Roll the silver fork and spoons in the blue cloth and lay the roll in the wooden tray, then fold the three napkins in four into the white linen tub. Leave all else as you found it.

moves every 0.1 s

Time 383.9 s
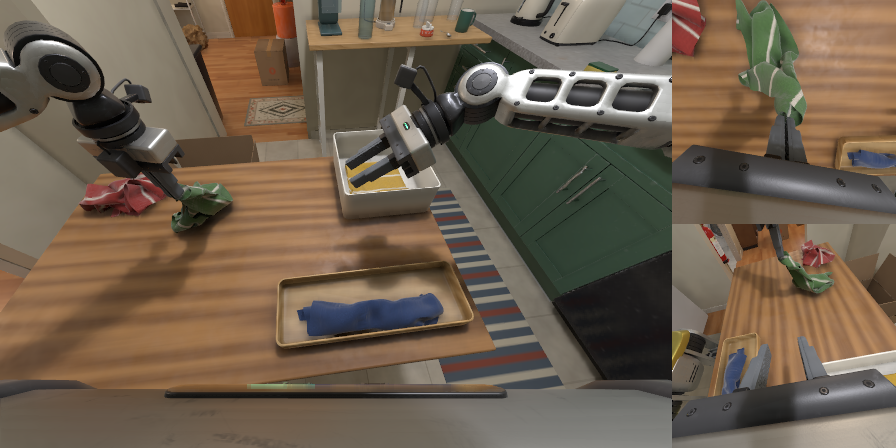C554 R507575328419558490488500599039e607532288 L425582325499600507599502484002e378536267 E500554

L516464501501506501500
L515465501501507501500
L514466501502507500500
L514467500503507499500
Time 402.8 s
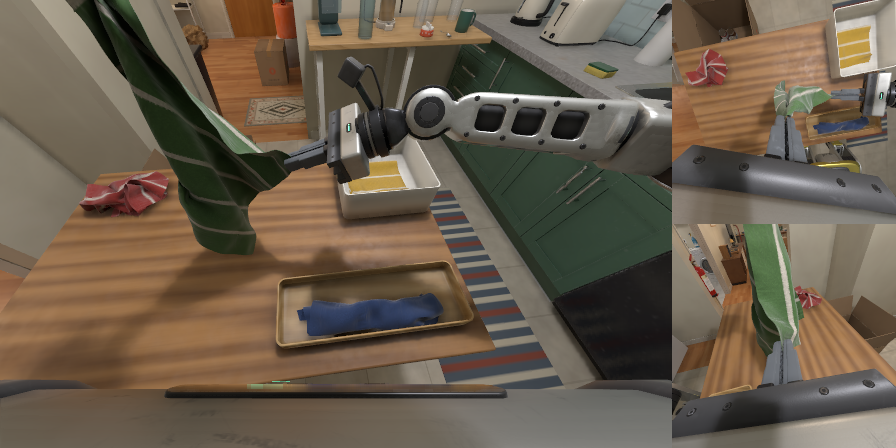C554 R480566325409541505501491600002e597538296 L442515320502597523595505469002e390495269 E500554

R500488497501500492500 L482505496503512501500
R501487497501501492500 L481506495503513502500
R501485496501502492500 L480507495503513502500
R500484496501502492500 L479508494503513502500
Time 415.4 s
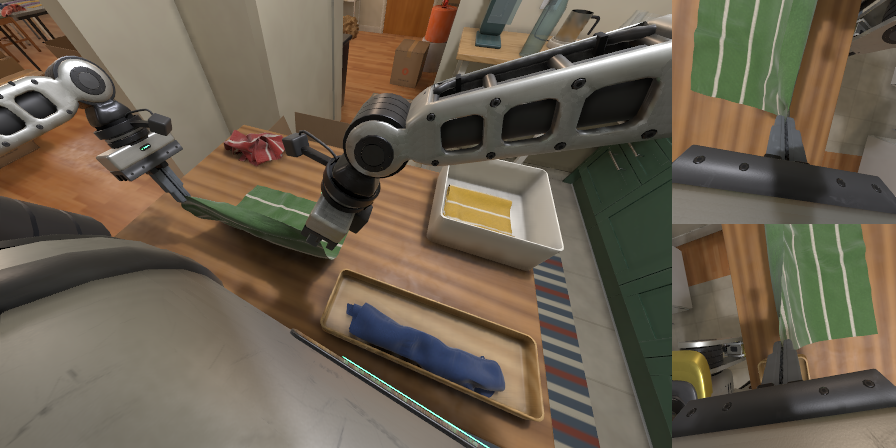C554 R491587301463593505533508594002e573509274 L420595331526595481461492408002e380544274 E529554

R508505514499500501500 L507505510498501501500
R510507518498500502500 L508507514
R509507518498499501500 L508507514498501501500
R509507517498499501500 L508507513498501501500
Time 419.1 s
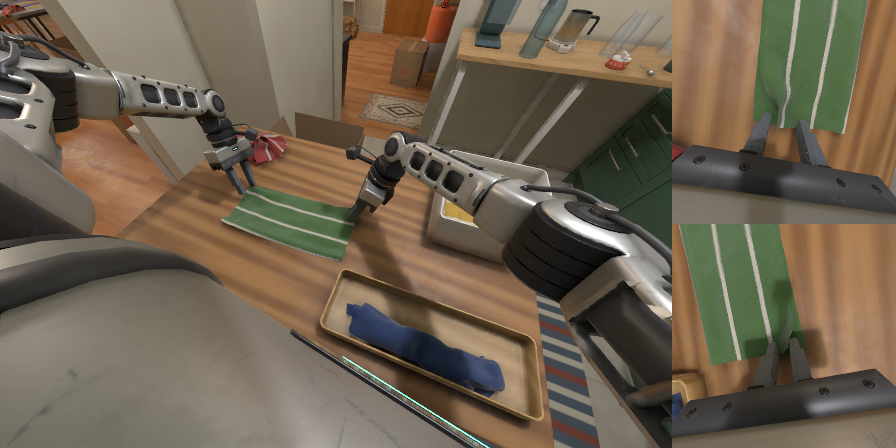C554 R512623343461592501532512594020e560555277 L438621364520593469458480411036e409535321 E529554

R504498508508504497505 L501496507503499499506
R505497509509504497500 L501493506504499498500
R505494508509504497500 L501490505505498498500
R504485503507503499500 L503484502505493501500
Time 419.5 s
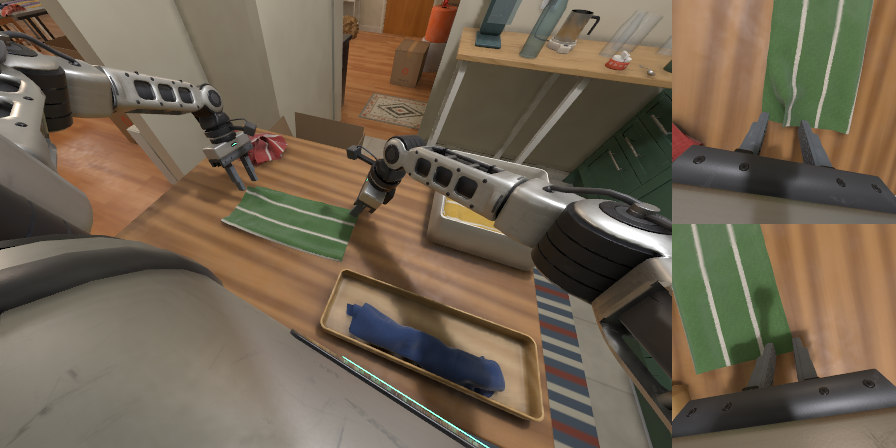C554 R514621346466593515538499593025e567553276 L439619367523594475459486410042e407534319 E529554

R505475497505502502500 L505478498505489503500
R508464491504501504500 L508472493505488504500
R510456488504501504500 L511469489504487504500
R511457486504501503500 L513473488504487504500
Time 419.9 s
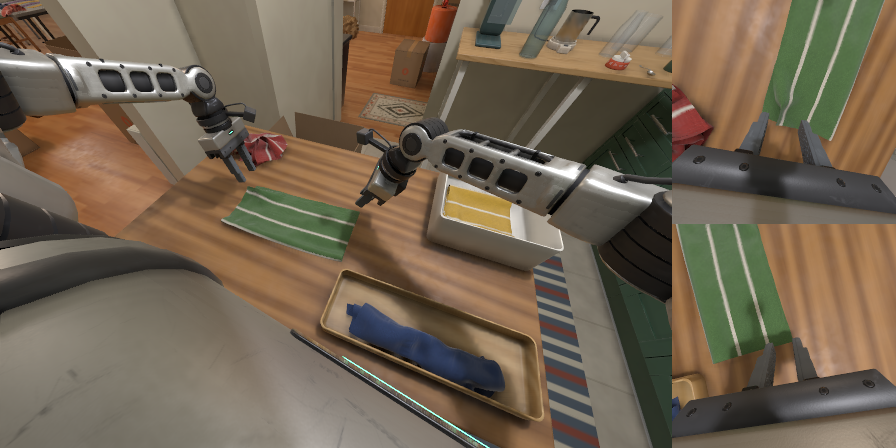C554 R517607343463590523540494591025e580547274 L442607364522597486477491403042e398531312 E529554

R511463485504501503504e531479488 L513481488504487504500
R511472486503501503500e527486486 L513491487502487503500
R511479487503501504500e524491486 L513497486500486503500
R511483487503501504500e522493486 L513500486499485502500
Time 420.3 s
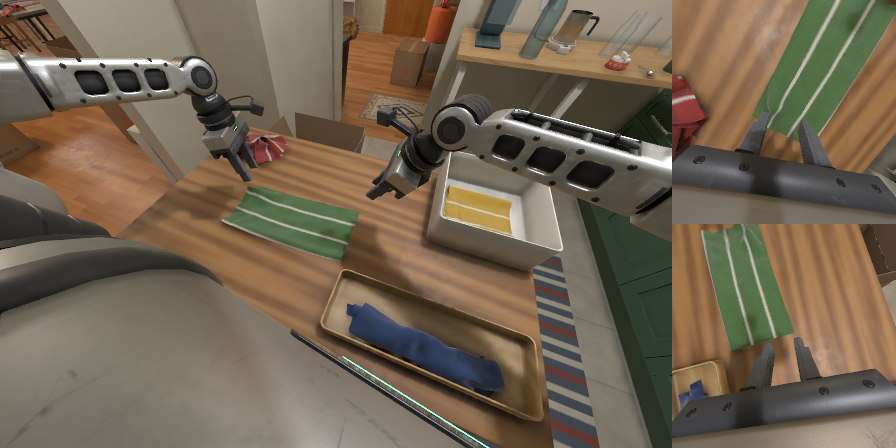C554 R522594337459586529542490590029e593541268 L448602359518598494497494400042e394531307 E529554

R512484486502501503500e521495485 L513501487499485502500
R512483486502501503500 L514500486499486502500
R512485486502501504500 L515501485499486502500
R513485487503501504500 L515501485499485502500
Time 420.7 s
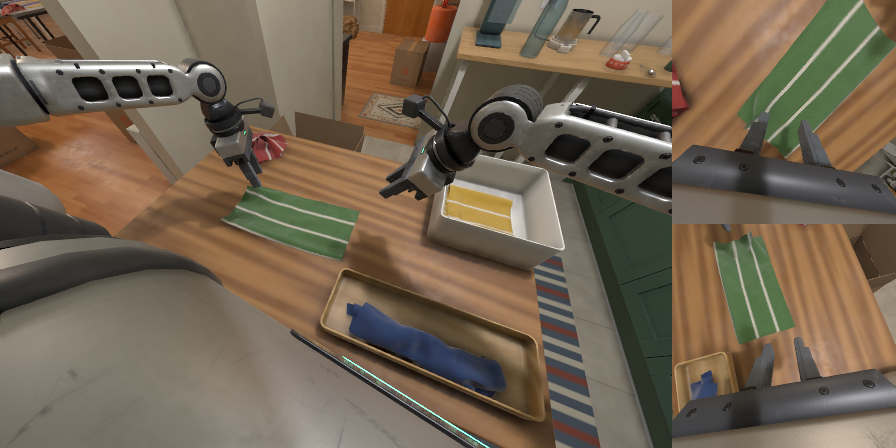C554 R527586331455583533545489589029e602538261 L454602353516599496519493402042e394531306 E529554

R513486487503501503505 L515501485499485503500
R513487486503501503500 L515501484499486503500
R513487486503501504500 L516502484499486502500
R514488486502500504500 L516502483499486502500e505496506
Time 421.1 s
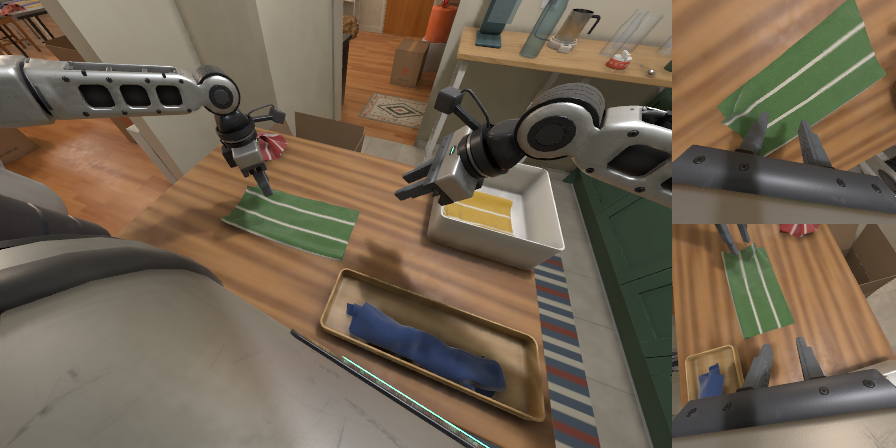C554 R533580325452579538547487587034e609537252 L460602346513599499540494408042e395531307 E529554

R514488485502500503500 L517502483499486502500e507494508
R514489485503501503500 L517503483499485502500
R515490485503501504500 L517504482499485502500
R515491485502501504500 L518504481499486502500
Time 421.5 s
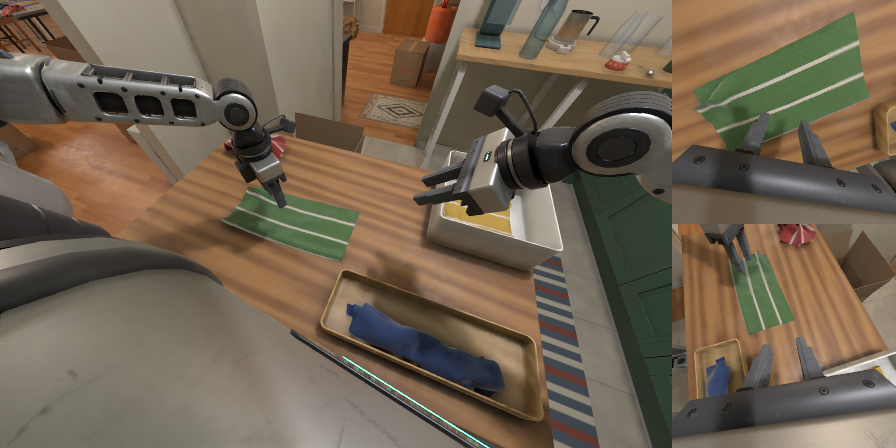C554 R539576318448575541548486586034e616538242 L467604338510600500559494419042e398530311 E529554

R515491485502501503504 L519504481499486502500
R516492485503501503500 L519504481499485502500
R517493484503501504500 L519505481499485503500
R517494484503501504500 L520506480499485503500e524494519
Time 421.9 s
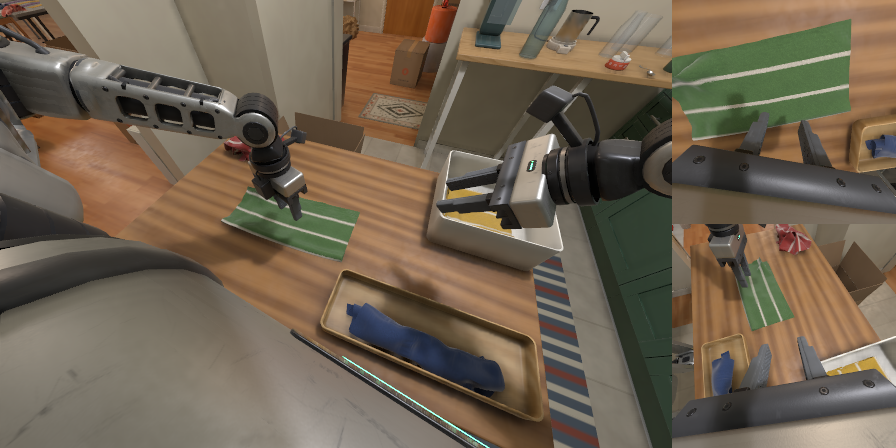C554 R546572312445570545551485585038e621539230 L476606330506600500575496434042e405529318 E529554

R517495484502501503500 L521507479499486502500
R517495484502501503500 L521508479499486502500
R517496483503501504500 L521509478499485502500
R518497483503501504500 L522509478499485502500
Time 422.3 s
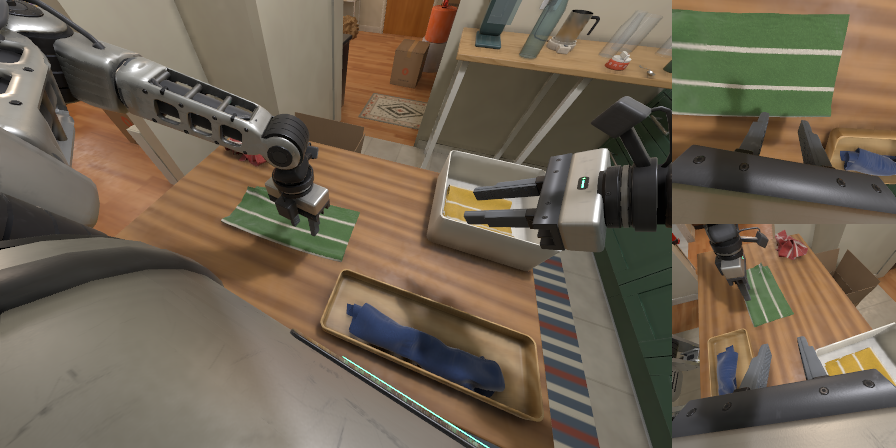C554 R553570304442565549553484583038e624540217 L485610321502600500587498452042e417528326 E529554

R518498484502501503500 L521509479499486502500
R511499490 L513506487
R503500497501500501500 L504502496500497500500
L500500500
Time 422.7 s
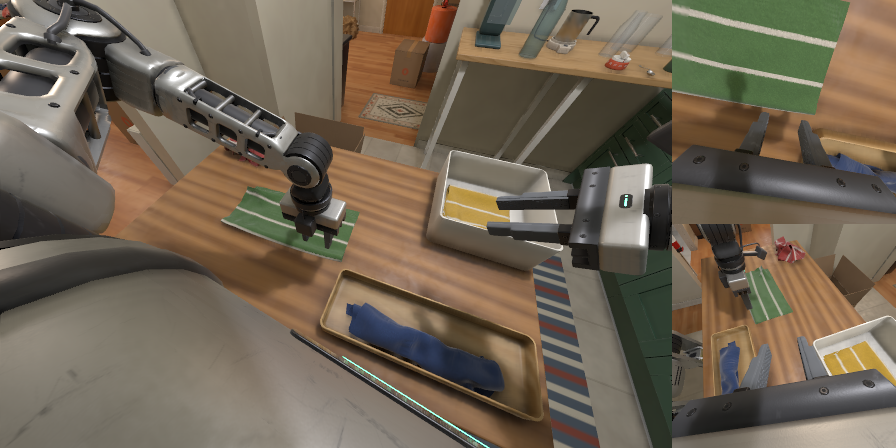C554 R558570300441562551554484582038e624540208 L490612315500600500593500463042e425529330 E529554

R500500500500500500500
L501501500
R500500500 L503509499
Re500496501 L506517497e513504505
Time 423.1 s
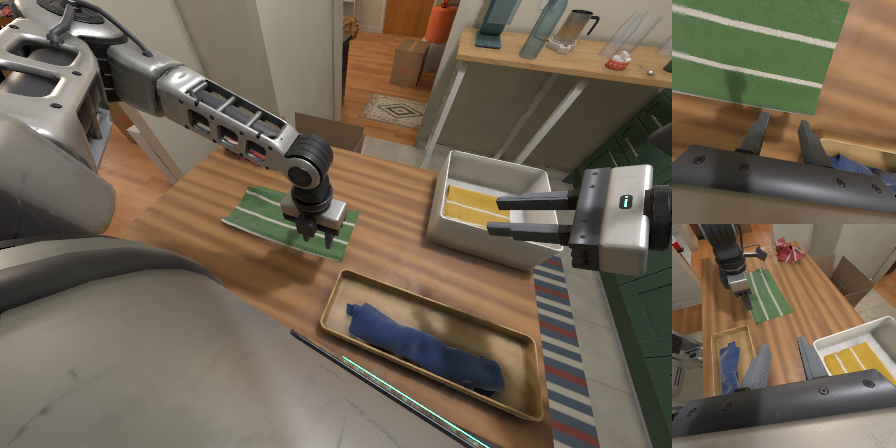C554 R558570300441562551554484582038e624540208 L491614315500600500593500463042e426530330 E529554

L507521496
L508521497
L508521497500501500500
L508519497
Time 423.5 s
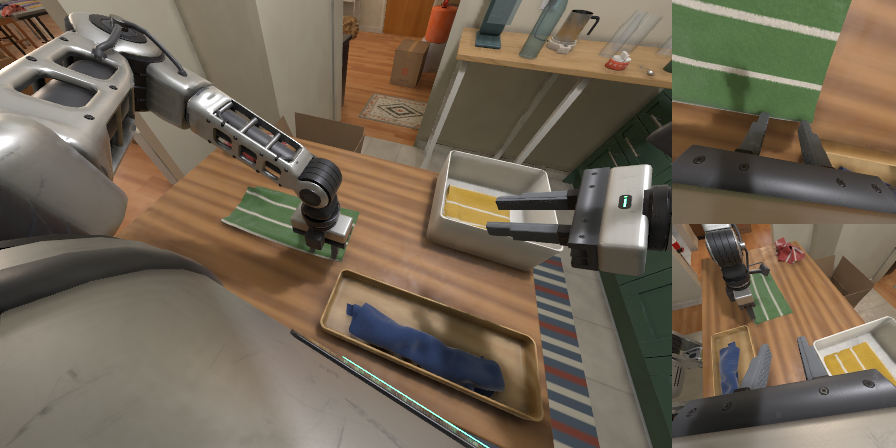C554 R558570300441562551554484582038e624539208 L494623313500600500593500463042e433534333 E529554

L505512498
hold
hold
hold
L500501500
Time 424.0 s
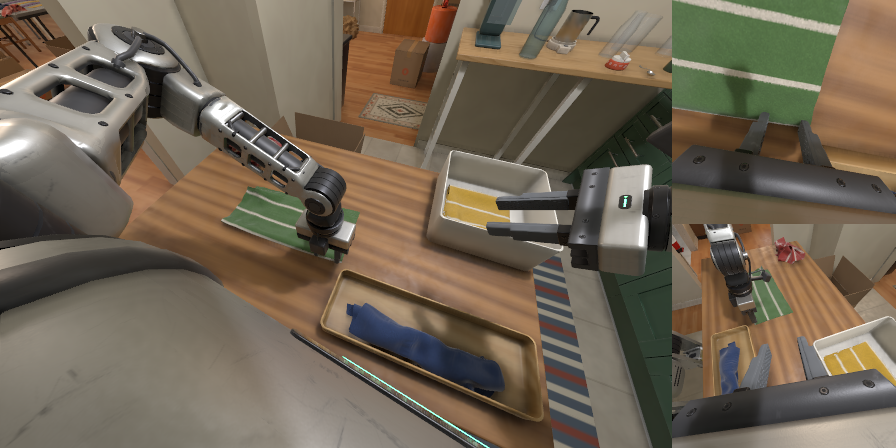C554 R558570300441562551554484582038e624539208 L496626313500600500593500463042e436536333 E529554

L500502500
L500504500
L500504500
L500504500
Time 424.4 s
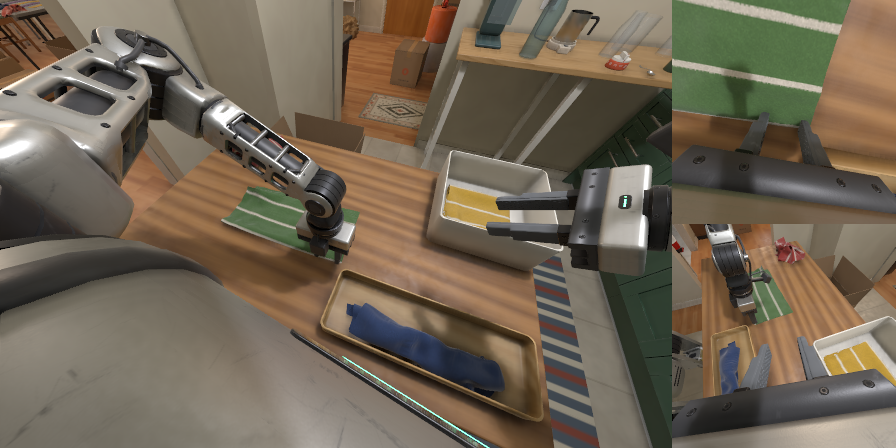C554 R558570300441562551554484582038e624539208 L496627313500600500593500463042e436537333 E529554

L500504500
L500504500500500500494
hold
L499503500
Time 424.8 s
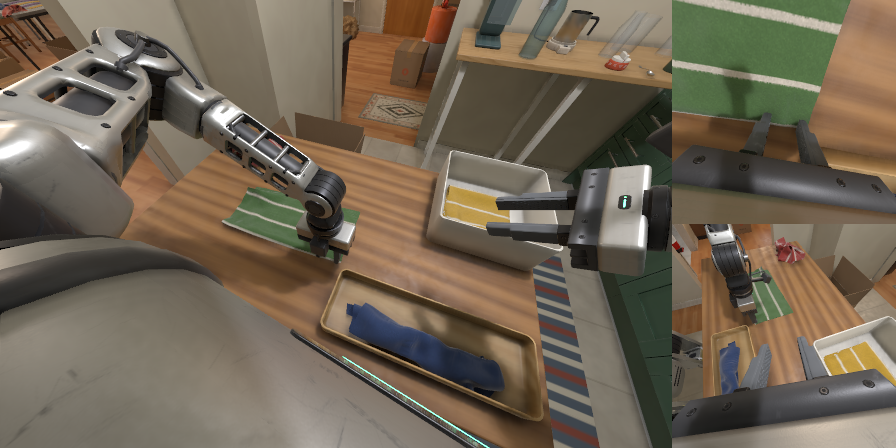C554 R558570300441562551554484582038e624539208 L496627313501600500593499463036e436537333 E529554

hold
L499503500500500500495
hold
hold
hold
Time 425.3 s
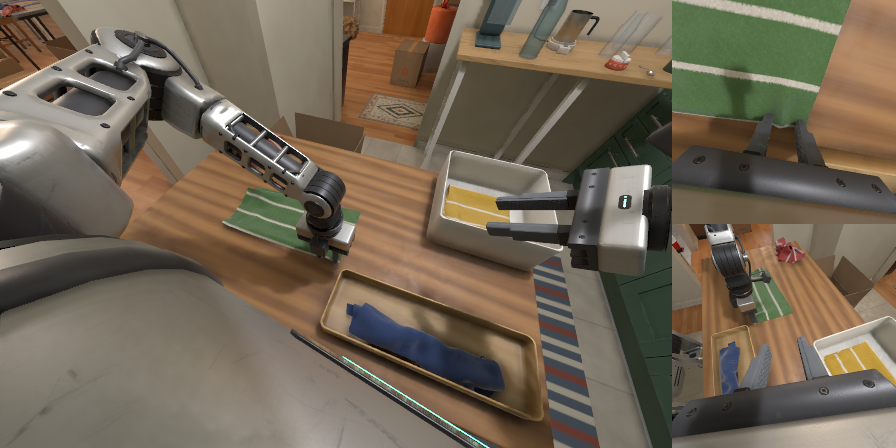C554 R558570300441562551554484582038e624539208 L496627313501600500593499463031e436537333 E529554

L499503500500500501495
hold
hold
hold
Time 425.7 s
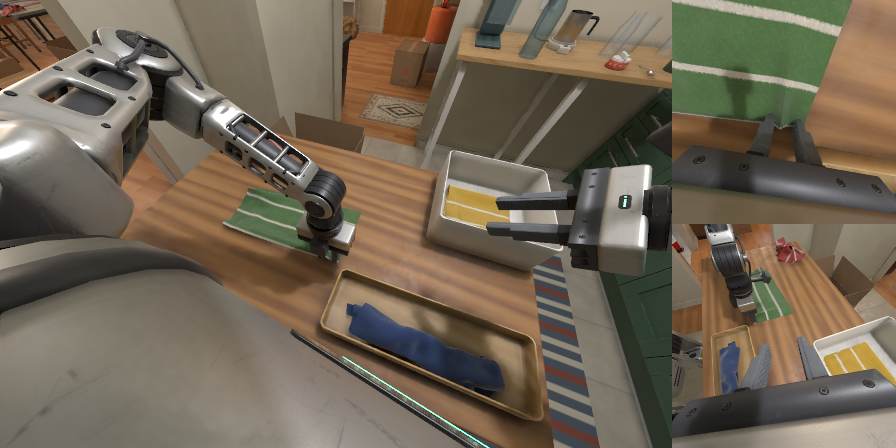C554 R558570300441562551554484582038e624539208 L496627313501600501593500462027e436537333 E529554

L499503500499500500494
hold
hold
hold
L499504500500499501494
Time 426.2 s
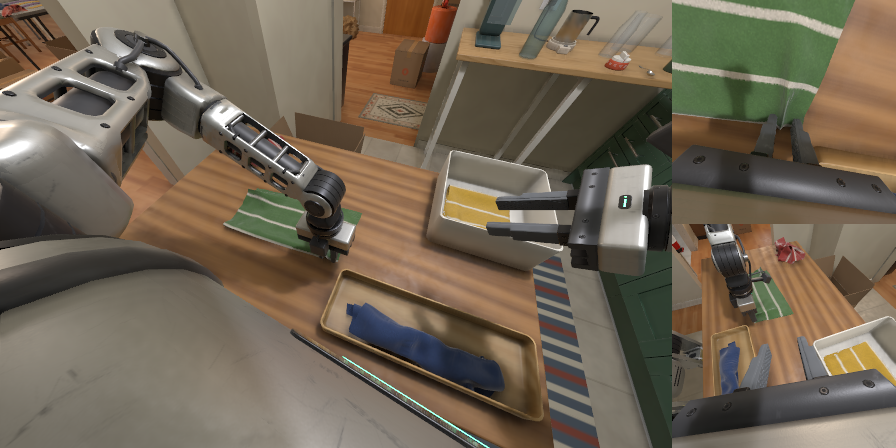C554 R558570300441562551554484582038e624539208 L496627313501600500593499462021e436537333 E529554

hold
hold
L498503500
L498503500500500500495
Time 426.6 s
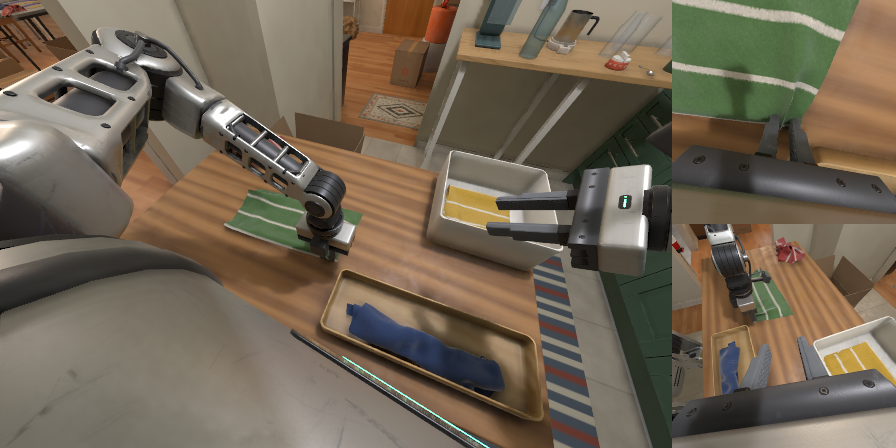C554 R558570300441562551554484582038e624539208 L496627313501600500593499463011e436537333 E529554

hold
L499504500
L499504500499500501500
L499503500499500501496
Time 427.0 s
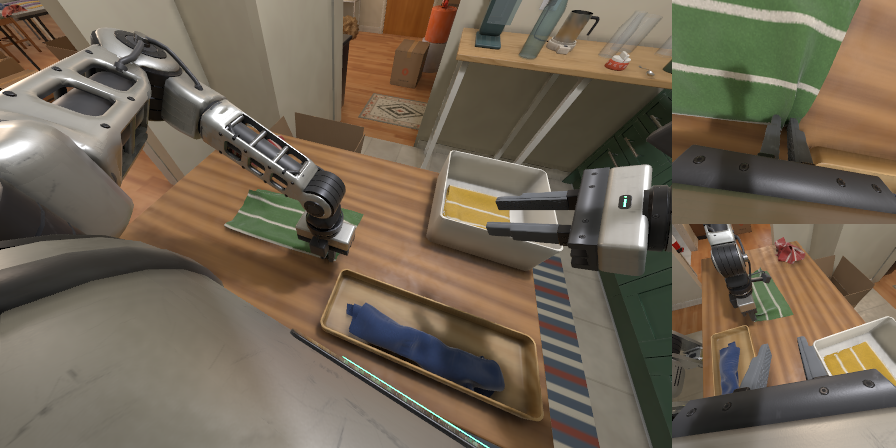C554 R558570300441562551554484582038e624539208 L496627313501600500593499463006e436537333 E529554

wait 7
L500502500
hold
L500503500500500500495
hold
hold
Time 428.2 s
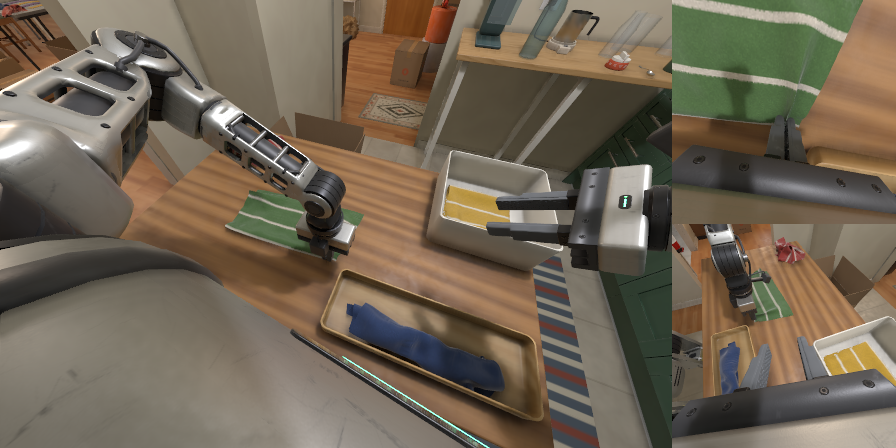C554 R558570300441562551554484582038e624539208 L496627313501600500593499463003e436537333 E529554

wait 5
L498496501
L497488501
L497483502
L497481502500500501500
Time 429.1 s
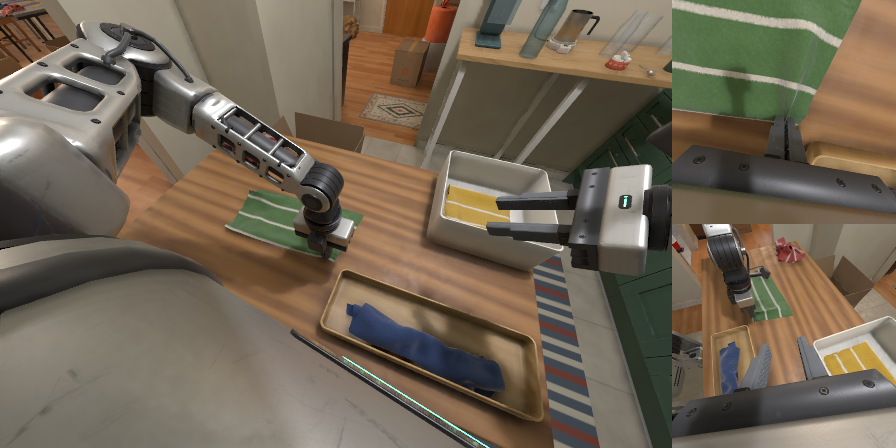C554 R558570300441562551554484582038e624539208 L495623313501600500593499463003e433535332 E529554

L496481503
L495480503499501501500
R500500501501501501500 L493479505499503503500
R499499501502503502500 L491479506499505505500
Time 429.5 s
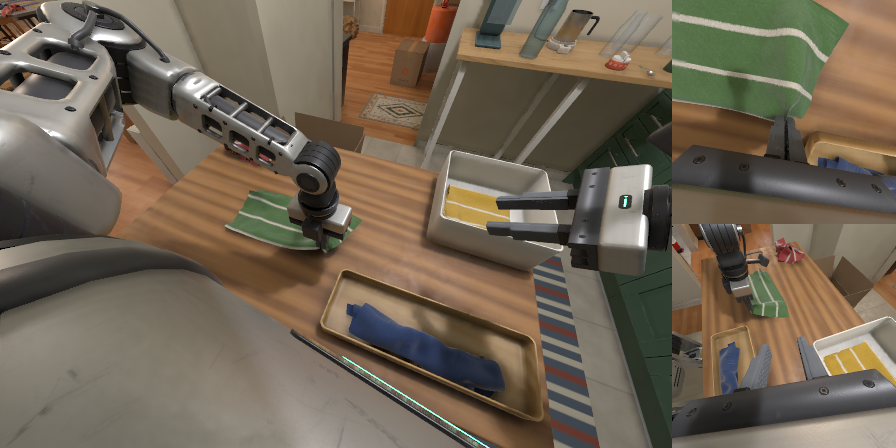C554 R558570300441562552555483582038e624539208 L492614315498600499592501461003e429530331 E529554

R499499501502503503500 L489479507499506505500
R498499500502503503500 L488478509499506505500
R497499501502503503500 L488477511498506506500e494485496
R496500501502504503500 L489477512498507506500e497485497
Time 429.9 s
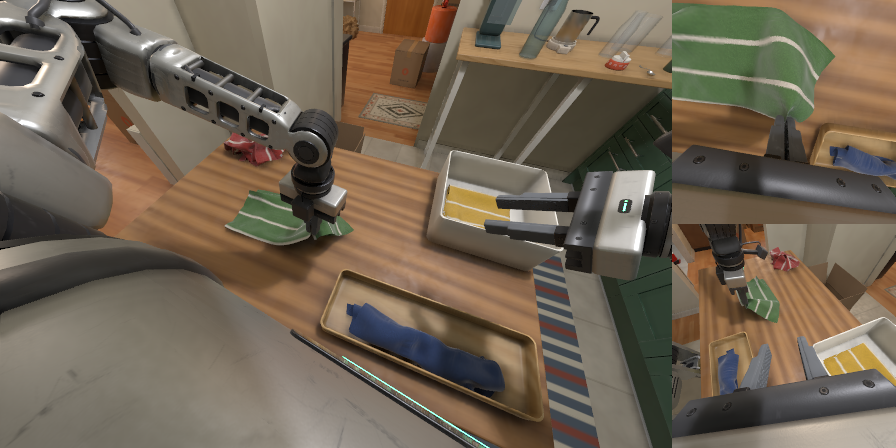C554 R557569301441557557559483579038e624540206 L488604319491600498588507453003e426524330 E529554

R496500502503504503500 L492476511499507506500
R496499501503504502500 L495476510499506506500
R496500502503505503500 L499476509499508507500
R495499503505506505500 L502474509499510509500
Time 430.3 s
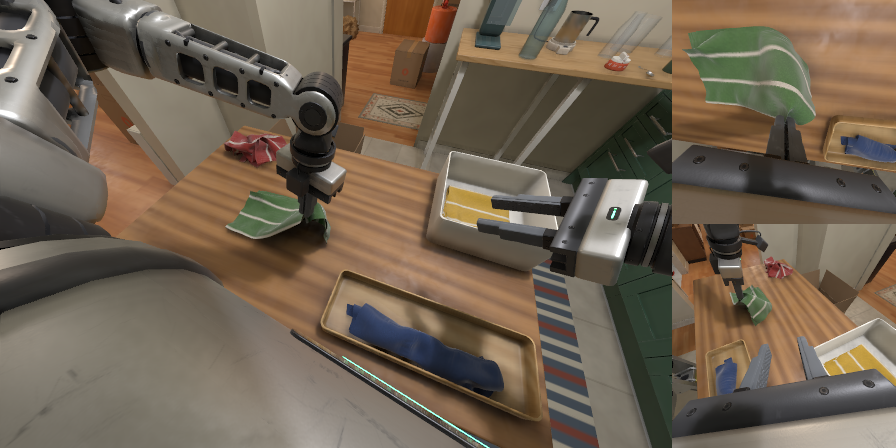C554 R556569301443552563565483574038e624540205 L485594323481598498582514444003e427520329 E529554

R492499503505507506500 L503473508498510509500
R491498504505507506500 L504472508498510509500
R489499504505507506500 L504472509498510509500
R488499504505507505500 L506472510498510509500e521483500
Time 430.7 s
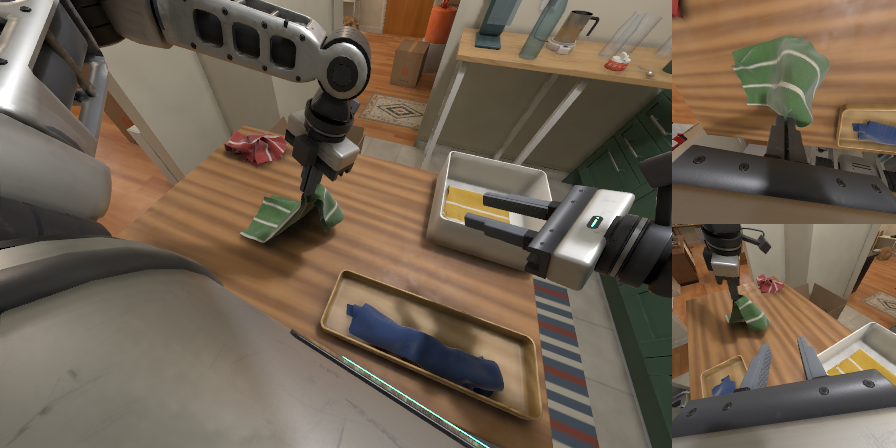C554 R552569303445542572574484565038e624543205 L487582327468595499569522432002e434514331 E529554

R488498504505507505500 L506472511498510509500
R488498505505507506500 L506472510498510509500
R488498505505508506500 L506473510498510509500e522481497
R488499505506508506500 L507474510499510509500e523476494
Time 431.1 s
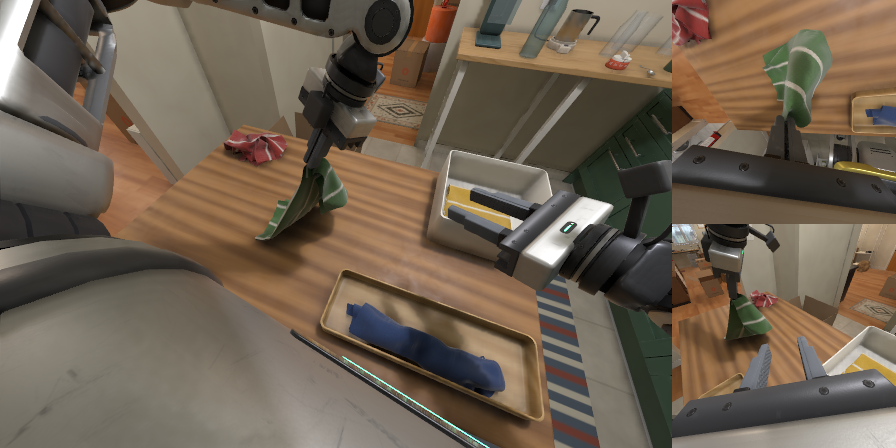C554 R546567305450533580581486556038e622553207 L490569331456590501555528421002e443506330 E529554

R489498505506507506500 L508474509499509508500e523476492
R489498505505507505500 L508474508498509508500e522477491
R489498505505507505500 L508475509498509508500e522478490
R488498505505507505500 L509475509499509507500e522479488
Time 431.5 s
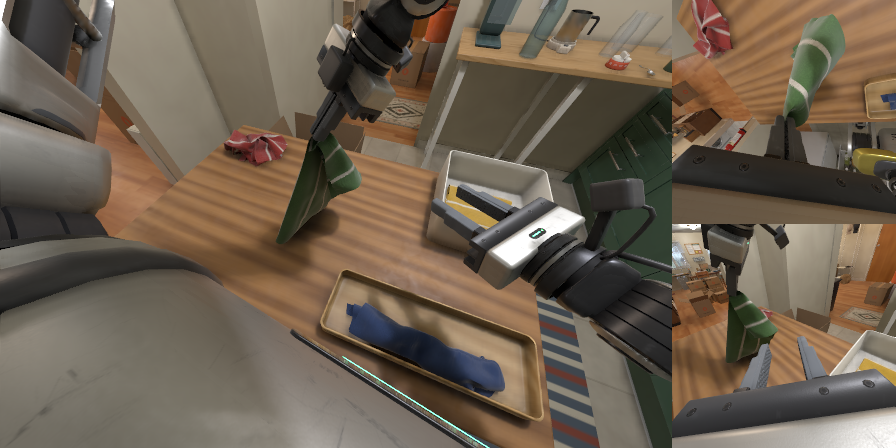C554 R541567307457522587588488546038e616567209 L493558335446584506540532414002e453496326 E529554

R488498505505507505500 L511475508499508507500e523480487
R488498505505507505500 L512476508499508507500e524482487
R488498505505507506500 L513476508499509507500e523487488
R488499505504507506500 L513477507499509508500e523490488
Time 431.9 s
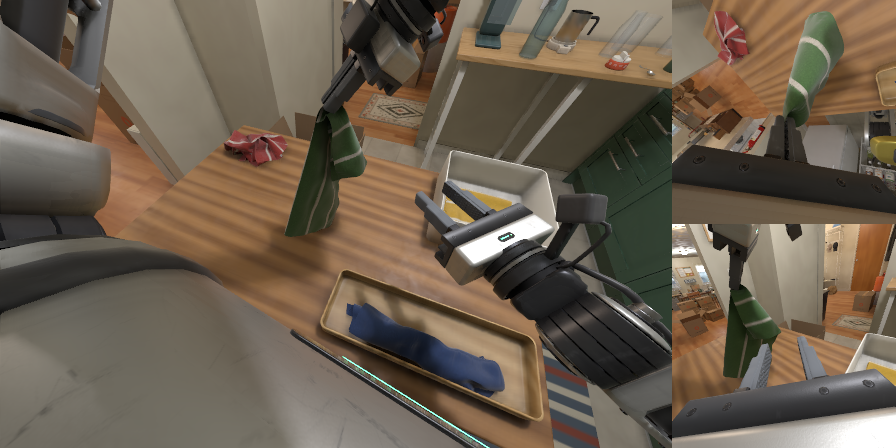C554 R536566309465512593593493536038e606581212 L498548338439578512525533409002e462489320 E529554

R487499505504507505500 L513477507498508508500e524491488
R487498505505507505500 L514477507498508507500e525488484
R487498505505507505500 L515477507499509507500e526486480
R488498504504506505500 L514479506499509507500e526488479
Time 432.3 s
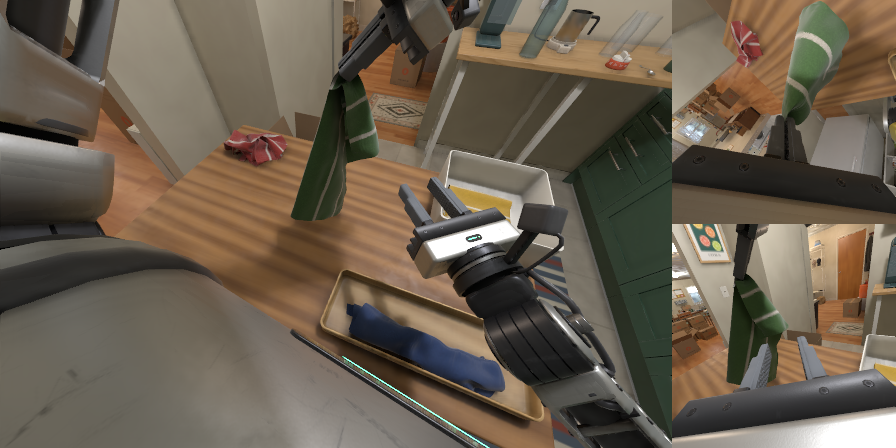C554 R530565311474503597597498526038e593593214 L504538341432571518510533406002e473484314 E529554

R492499502503504503500 L509487504e516493486
hold
L500500501
hold
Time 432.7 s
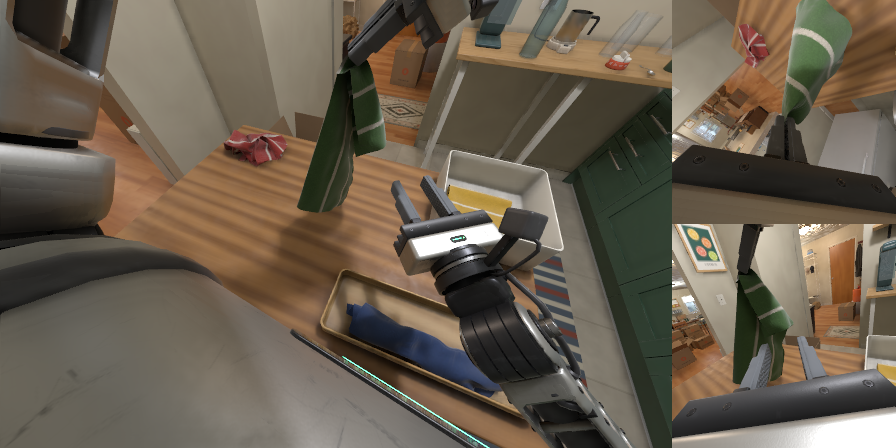C554 R528565312478500597597500522038e587597213 L507534342430569520505533406002e477482310 E529554

hold
hold
hold
hold
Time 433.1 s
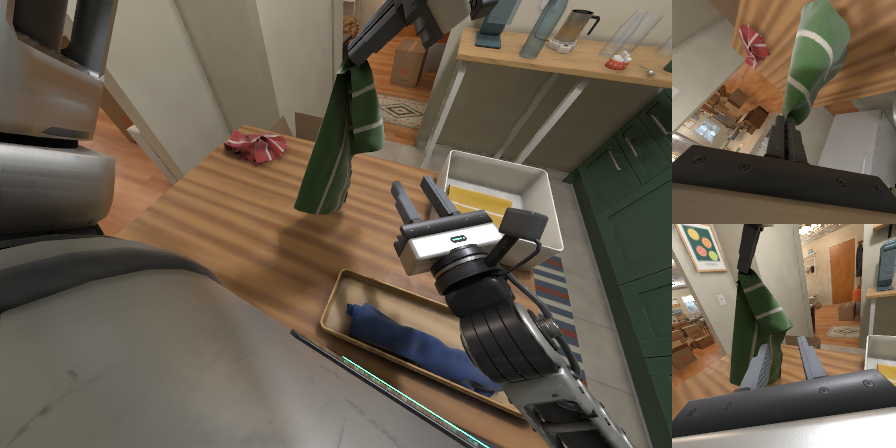C554 R528565312477500597597500523038e587597213 L507534342430569520505533406002e477482310 E529554

hold
hold
hold
hold
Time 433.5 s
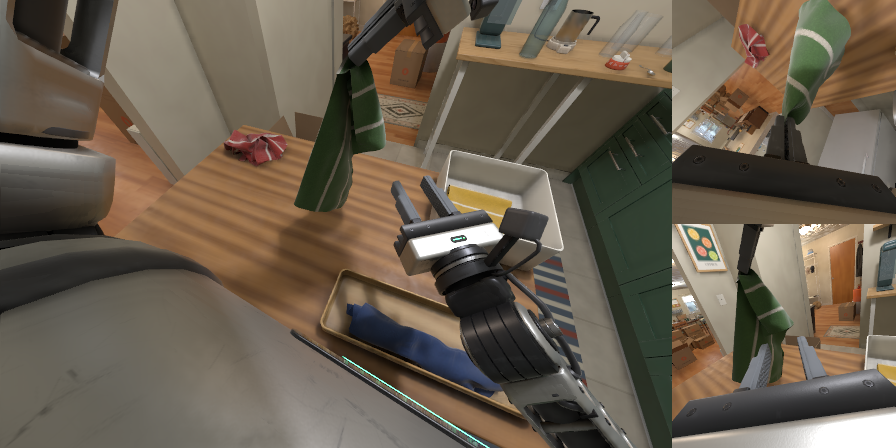C554 R528565312477500597597500523038e587597213 L507534342430569520505533406002e477482310 E529554

hold
hold
hold
hold
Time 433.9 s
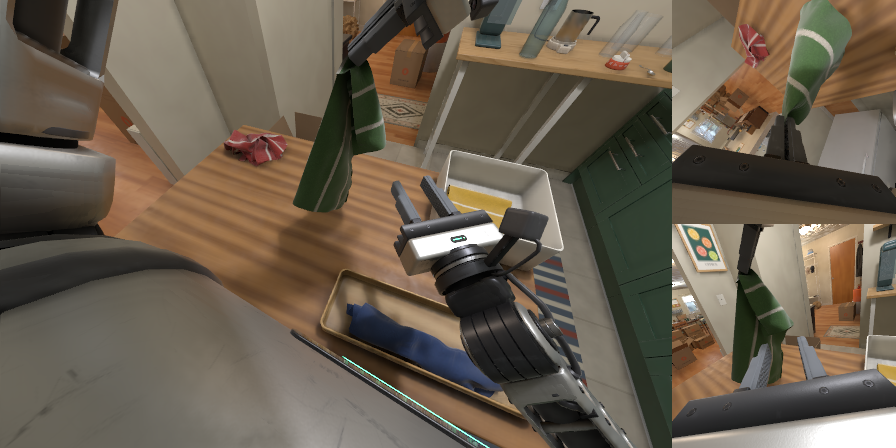C554 R528565312477500597597500523038e587597213 L507534342430569520505533406002e477482310 E529554

hold
hold
hold
hold
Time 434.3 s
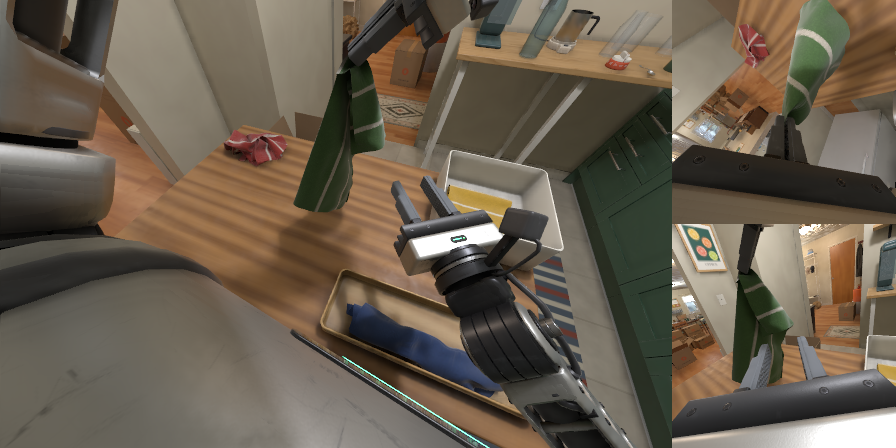C554 R528565312477500597597500523038e587597213 L507534342430569520505533406002e477482310 E529554

hold
hold
hold
hold
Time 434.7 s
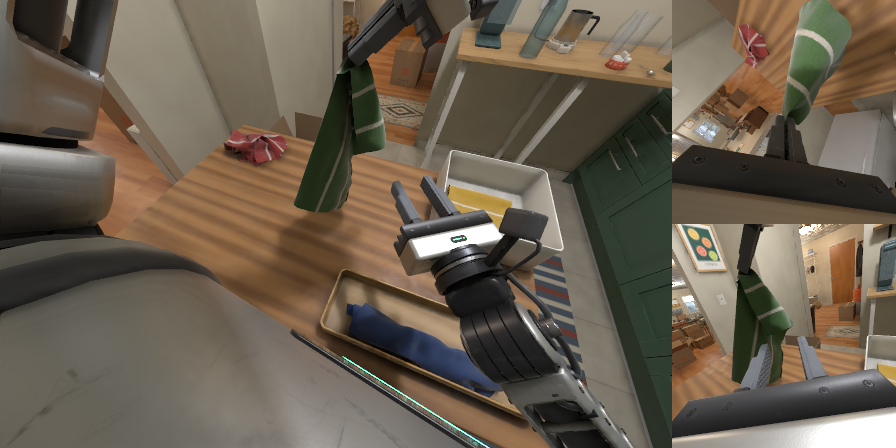C554 R528565312477500597597500523038e587597213 L507534342430569520505533406002e477482310 E529554

hold
hold
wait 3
R496501503500504500504 L501500500500498501500e505500497
R492502506501509500500 L503500501500495501500e510500495
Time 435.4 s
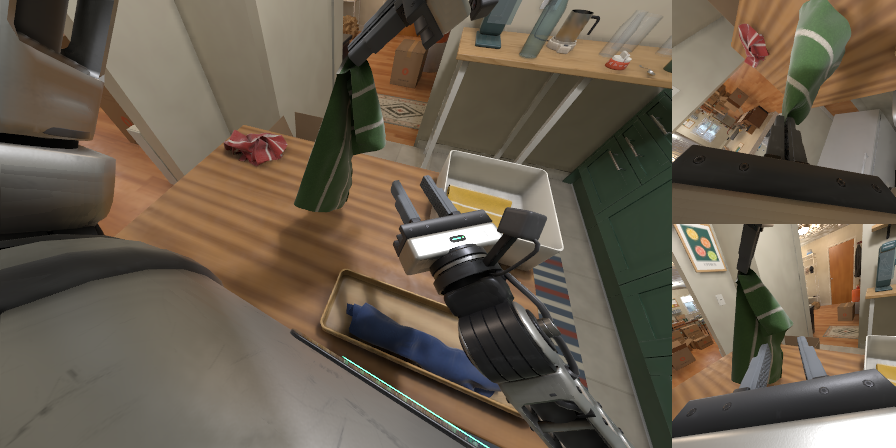C554 R528565312479500598598500521042e585598214 L507534342430569519506533406002e478482310 E529554

R490502506501512500497 L503499501500493500500e511500494
R491501505501511500500e465512506 L503499500500493500500
R495501503501507500500e486504508 Le506500496
Re506497510
